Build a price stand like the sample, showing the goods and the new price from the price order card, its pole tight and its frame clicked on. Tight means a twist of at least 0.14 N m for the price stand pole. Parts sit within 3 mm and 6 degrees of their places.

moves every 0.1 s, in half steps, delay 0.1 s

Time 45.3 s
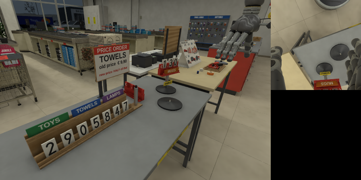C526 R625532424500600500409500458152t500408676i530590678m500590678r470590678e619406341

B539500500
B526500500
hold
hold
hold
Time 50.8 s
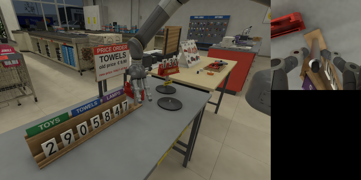C526 R504595435500600499541499409028t500471675i530620661m500523677r470620661e562458390

R502518499t500505501i500504496m500495501r500504496
Rt500509501m500505502
R500502500t500505499i500505496m500492498r500505496
Rt500513494i500501499m500475488r500501499
R500500500t500518490i500496503m500462480r500496503
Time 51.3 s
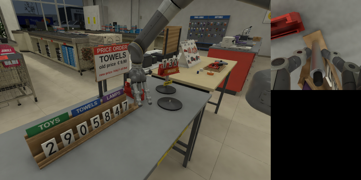C526 R504599435500600500541500409019t500478675i530620661m500520677r470620661e561461391

R500488500t500519491i500493506m500466482r500493506
R500472500t500522491i500493505m500465483r500493505
R513460501500502500500i500496503m500466483r500496503
R534450504500506500500i500497502r500497502
R562452510500510500500i500496503r500496503
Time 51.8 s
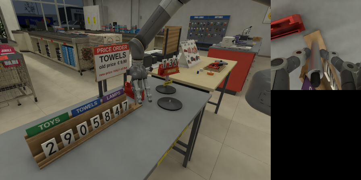C526 R506592435500600500540500408016t500477675i530611668m500517676r470611668e562457391

R587466512500514500500i500498502r500498502
R603480515500516500500
R608486517500516500500
R608492517499514498500e566470514
R608496517497514499500
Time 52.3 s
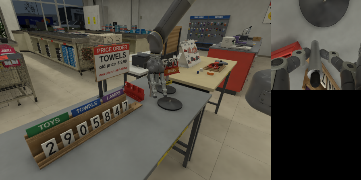C526 R531585439499600501527501404016t500477675i530607671m500517676r470607671e577443391

R604502516498514501500
R596508513500514500500
R580514511499512498500
R557520507499508498500
R535520505499506498500
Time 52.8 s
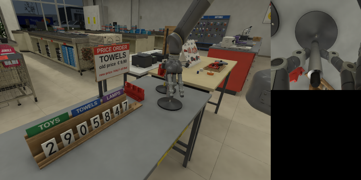C526 R557587442500600500515500401016t500477675i530607671m500517676r470607671e592439395

hold
hold
hold
R501508497
R500516496
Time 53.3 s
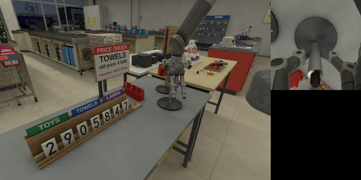C526 R560589443500600500513500401016t500477675i530607671m500517676r470607671e594440396

R500514496
R499508498
R499506498
R500508500
R500510500
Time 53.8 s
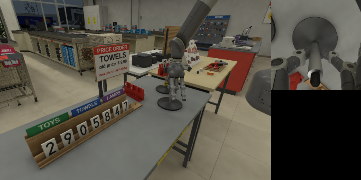C526 R560593442500600500513500401016t500477675i530607671m500517676r470607671e593442397

R500510500
R500508500
hold
R500502500
hold
hold
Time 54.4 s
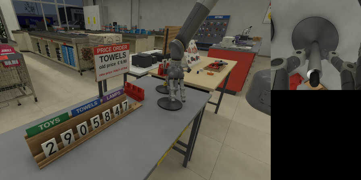C526 R559595442500600500513500401016t500477675i530607671m500517676r470607671e592444398

R500502500500546500500
R500502500502590499500e461496483
R500504500502606499500
R500502500500608500500
R501502502500608500500e456502481
